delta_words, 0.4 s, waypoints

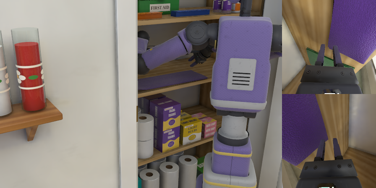R 268 405 1590, -42 62 66, -23 -78 59, 21. L -33 403 1450, -22 91 34, 43 40 -81, 21. Camera 1357, 0 34 94, 100 0 0

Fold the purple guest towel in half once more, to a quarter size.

R right 43 down 1 near 59 tipnear 17 cw 9 tipright 10 L left 1 near 16 tipaway 5 ccw 20 tipright 7 open 11
